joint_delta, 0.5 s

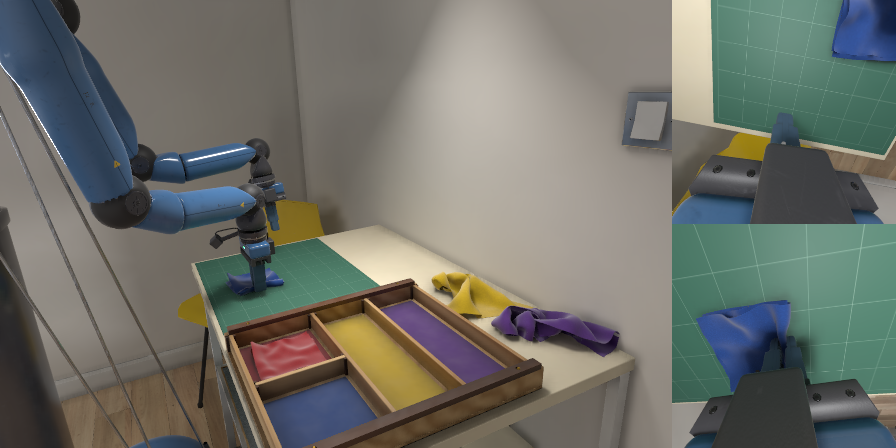R joints -34 9 74 2 -81 30, 414 17 807, 0 5 -100, 5 -100 -5, 10. L joints 7 12 82 10 -91 -97, 528 231 881, 8 -16 -98, -100 1 -8, 0. Torso joints 797. Base. Camera 195 -1021 1286, 37 88 -31, 91 -41 -7

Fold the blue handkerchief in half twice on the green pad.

R499497514500489501495 L500500501500500500500 B500500500
